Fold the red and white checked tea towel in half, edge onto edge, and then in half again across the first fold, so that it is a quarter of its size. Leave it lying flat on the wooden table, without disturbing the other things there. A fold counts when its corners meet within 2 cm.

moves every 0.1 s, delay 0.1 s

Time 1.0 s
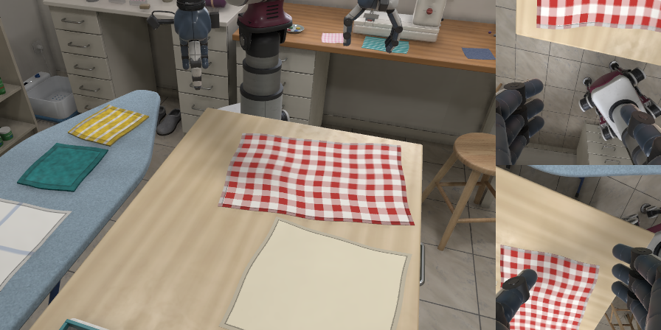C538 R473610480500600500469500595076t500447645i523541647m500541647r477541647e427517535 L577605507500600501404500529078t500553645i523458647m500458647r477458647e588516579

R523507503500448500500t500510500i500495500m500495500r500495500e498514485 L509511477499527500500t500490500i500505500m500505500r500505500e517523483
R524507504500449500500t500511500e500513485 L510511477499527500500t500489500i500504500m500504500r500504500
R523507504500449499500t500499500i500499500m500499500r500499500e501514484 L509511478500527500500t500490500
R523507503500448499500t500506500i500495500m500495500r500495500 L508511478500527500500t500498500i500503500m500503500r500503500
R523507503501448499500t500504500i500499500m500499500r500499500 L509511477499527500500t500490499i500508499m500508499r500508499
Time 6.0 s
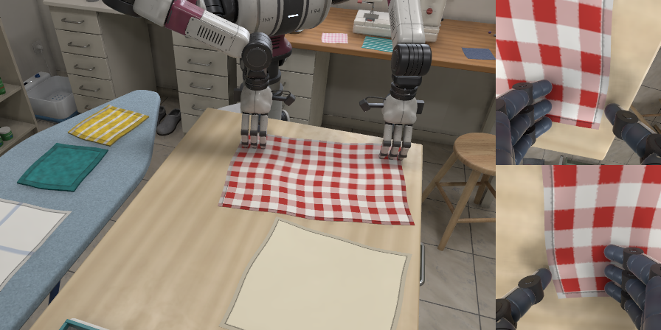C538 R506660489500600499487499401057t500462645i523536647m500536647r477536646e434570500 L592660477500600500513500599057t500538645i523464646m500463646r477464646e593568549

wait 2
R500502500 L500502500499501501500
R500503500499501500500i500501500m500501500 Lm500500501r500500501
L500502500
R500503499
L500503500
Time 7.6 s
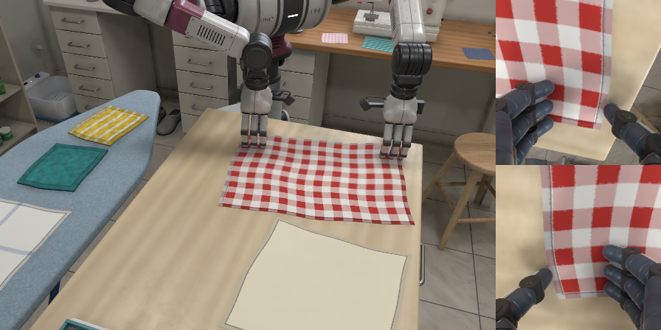C538 R506660489500600499487499401053t500463645i523534647m500534647r477535646e434570500 L592660477500600498513502599052t500536645i523467646m500466647r477466647e593568549

Rt500505500i500495500m500495500r500495500 L500503500t500495500m500505500r500505500
Rt500505500i500495500m500495500 Lt500495500i500504500m500505500r500505500
Rt500505500i500495500m500495500r500495500 Lt500495500i500504500m500505500r500505500
Rt500506500i500495500m500495500 Lt500495500i500504500m500505500r500505500
Ri500495500m500495500r500496500 L500503501t500495500i500504500m500505500r500505500
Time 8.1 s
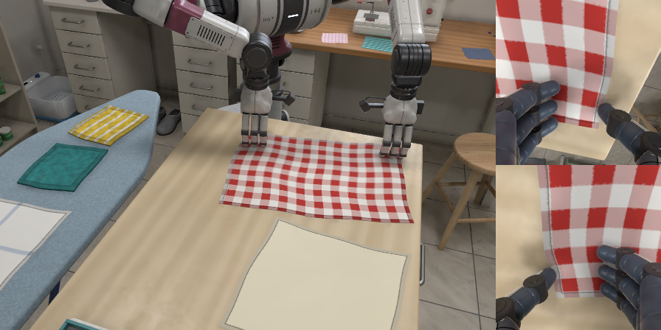C538 R506660489500600499487499401043t500467645i523528647m500528647r477531646e434570500 L592660476500600499513501599042t500529645i523472646m500470647r477471647e593568549

Rt500506500i500495500m500495500r500496501 Lt500495500i500504500m500505500r500505500
R500502500t500506500i500495500m500495500r500496501 Lt500495500i500504500m500505500r500505500
Rt500506499i500495500m500495500r500496500 Lt500495500i500504500m500505500r500505500
R500503500t500506500i500495500m500495500r500495500 Lt500495500i500504500m500505500r500505500
Rt500506500i500495500m500495500r500495500 Lt500495500i500504500m500505500r500505500
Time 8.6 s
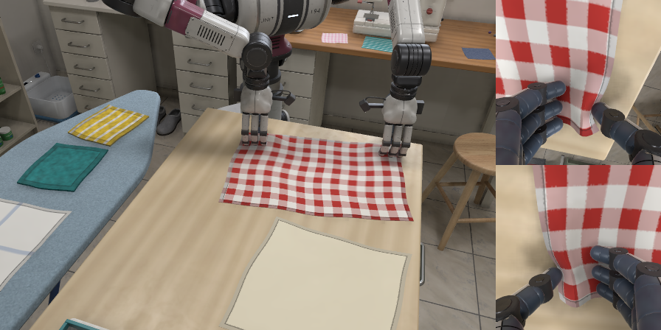C538 R506660489500600499487499401029t500474645i523520647m500521647r477526646e434570500 L592660476500600499513501599028t500522645i523479646m500476647r477478647e593568549

Rt500505500i500495500m500495500r500495500 Lt500495500i500504500m500505500r500505500
R499503500t500506500i500495500m500495500r500495500 Lt500495500i500504500m500505500r500505500
Rt500506500i500495500m500495500r500496500 Lt500495500i500504500m500505500r500505500
Rt500505500i500495500m500495500r500496500 Lt500495500i500504500m500505500r500505500
R500504500t500506500i500494500m500495500r500496501 Lt500495500i500504500m500505500r500505500
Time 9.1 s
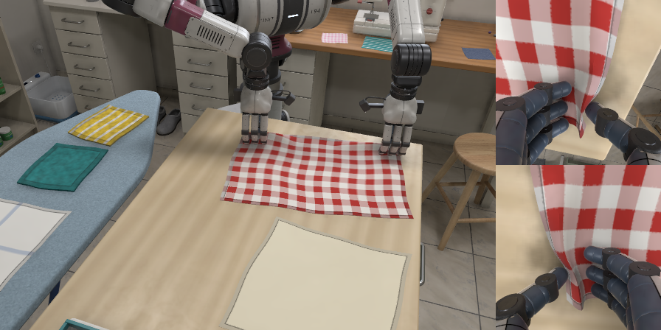C538 R506660489500600499487499401016t500481645i523514647m500514647r477519646e433571500 L592660477500600499513501599015t500515645i523485646m500482646r477484646e593568549

Rt500506500i500494500m500495500r500496501 Lt500495500i500504500m500505500r500505500
Rt500506500i500494500m500495500r500496500 Lt500495500i500504500m500505500r500505500
R499503499t500506500i500494500m500495500r500495500 Lt500495500i500504500m500505500r500505500
Rt500506500i500494500m500495500r500495500 Lt500495500i500504500m500505500r500505500
Rt500506500i500494500m500494500 L500504500t500494500i500504500m500505500r500505500
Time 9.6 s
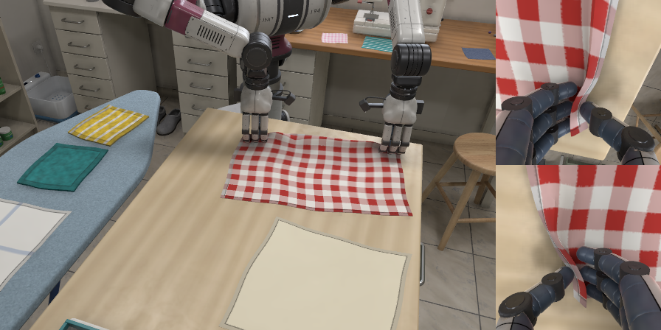C538 R506660489501600499487499401004t500487646i523506647m500508647r477513646e433571500 L592660477500600499513501599005t500510645i523490646m500488647r477490647e593568549

Rt500507499i500495499m500493499r500495500 Lt500498499i500505500m500506500r500505500
Rt500502499m500498499r500495500 Li500505500m500501500r500506500
Rr500495500 Li500506499m500501499r500507499
Rr500495500 Li500507499
Rr500494500 Lt500494497i500504498m500504498r500503498
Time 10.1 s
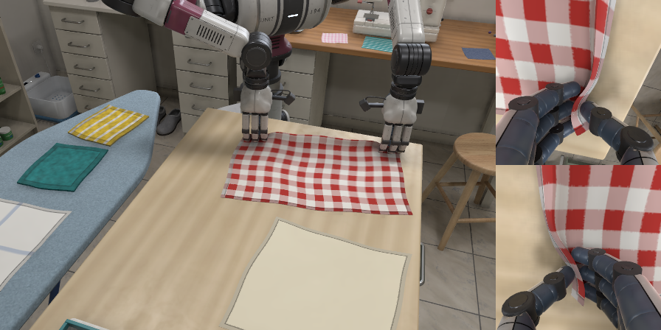C538 R506660489501600499487499401003t500487646i523502647m500508647r477508647e433571500 L592660476500600499513501599004t500511646i523493647m500489647r477495647e593568549

Rr500494500 Lt500485493i500508496m500508497r500507496
Rt500503499i500499500r500497500 Lt500477487i500511494m500512495r500511494
Rt500509496i500496498m500495498r500497498 Lt500475486i500512494m500514494r500511494
Rt500518492i500491496m500490496r500493496 Lm500514495r500508496
R500504500t500526486i500487494m500486494r500489494
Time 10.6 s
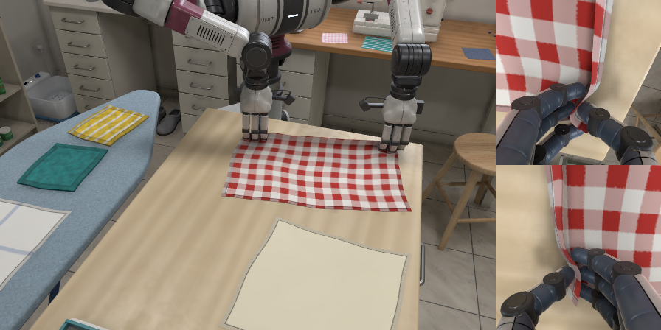C538 R506660489500600499487499401002t500487646i523502647m500507647r477504647e434571500 L592660477500600499513501599001t500508644i523498645m500489646r477505642e593568549

Ri500488494
hold
Rm500485493
hold
hold
R498498500 L501498501
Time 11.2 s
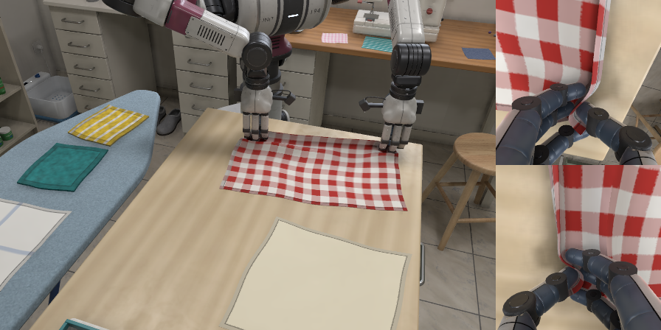C538 R506660489501600499487499401000t500491645i523496645m500509647r477496642e434571500 L591660477500600499513501599001t500507644i523498645m500488647r477508641e593568549

R499490502 L501490502
R500480505 L502479505
R501472510 L503472510t500480488m500516494
R501474514501500501500 L503474514
R501480515 L503480515501501500500
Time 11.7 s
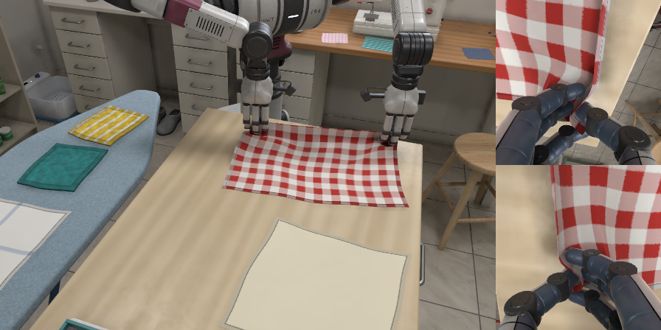C538 R507653491501600499487499401000t500492644i523496644m500510647r477493641e432568503 L592653479500600499513501599000t500506644i523498645m500488647r477508641e593562552

R501485514 L504485514
R501488513 L503488512
R500493508 L502493508
R499498503501500500500
L502500500
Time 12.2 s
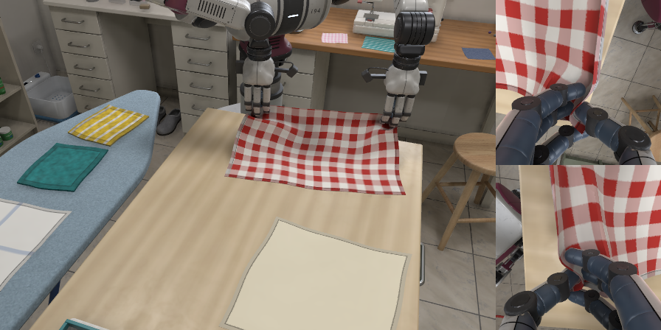C538 R507645498500600499487499401000t500493644i523496644m500510647r477493641e431564505 L592645486500600500514500599000t500506644i523498645m500488647r477508641e594553558

L502500499
hold
Li500494501r500492502
Li500494500r500493501
Li500494499r500493501
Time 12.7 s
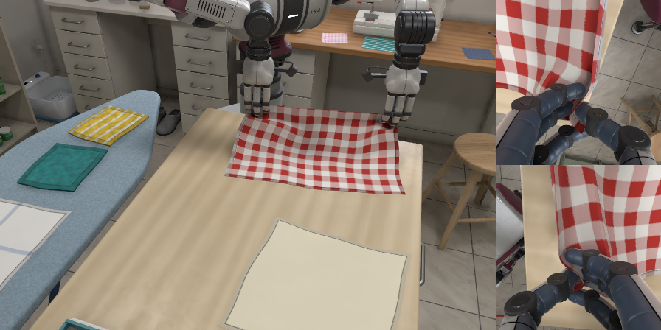C538 R507645498500600500486500401000t500493644i523496644m500510647r477493641e431564505 L592645486500600500514500599000t500505643i523494646m500487647r477505641e594553558

Li500494499r500492501
Li500493500r500491502
R500500500 Li500492501r500490503
Li500491501r500490503
Li500491500r500490502
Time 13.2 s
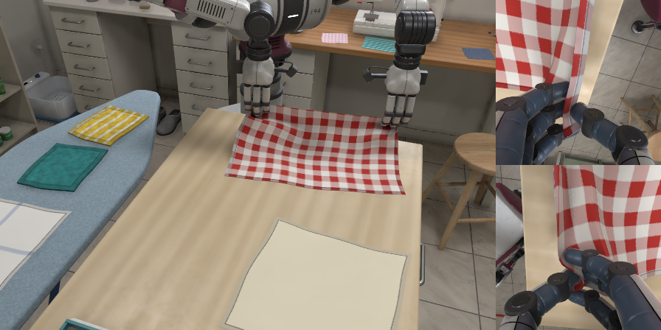C538 R507645498500600500486500401000t500493644i523495644m500510647r477493641e431564505 L593645486500600500514500599000t500500641i523482646m500485649r477493644e594553558

Li500491500r500490502
Li500490500r500490501
Li500492500r500490501
Rm500482493 Lr500490501
Lr500490501
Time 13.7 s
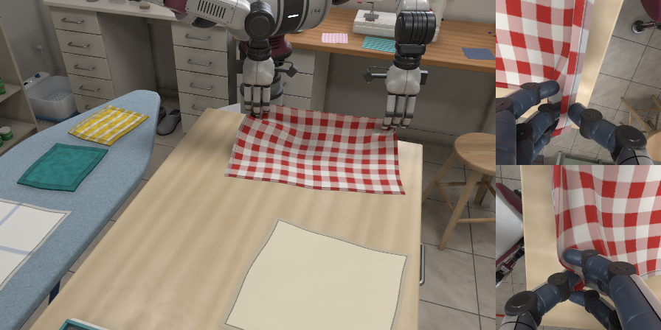C538 R507645498500600500486500401000t500493644i523494644m500511647r477493641e431564505 L593645485500600500514500599000t500498640i523469646m500484649r477478646e594553558

Lr500490500
Ri500507501r500511504
Ri500506500r500507501
Ri500506500r500507500
Ri500506500r500507501
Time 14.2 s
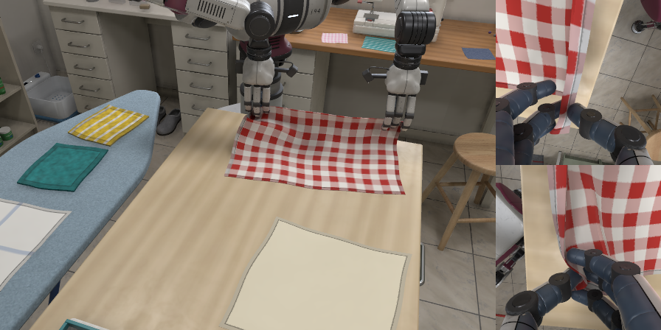C538 R507645498500600500486500401000t500495643i523500644m500512648r477499642e431564505 L593645485500600500514500599000t500497639i523468646m500484649r477467646e594554558

Ri500506500r500509502
Ri500507500r500510503
Ri500508501r500510503
Ri500509501r500510502
Ri500510501r500509501
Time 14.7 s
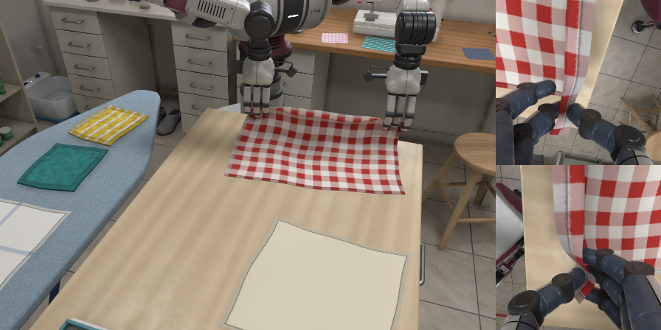C538 R507645498500600500487500401000t500499641i523509644m500514649r477510645e431564505 L593645485500600500514500599000t500497639i523468646m500484649r477467646e594554558

Ri500510501r500509501
Ri500510501r500510501
Ri500511501r500510501
Ri500511501r500510501
Ri500509501r500509500
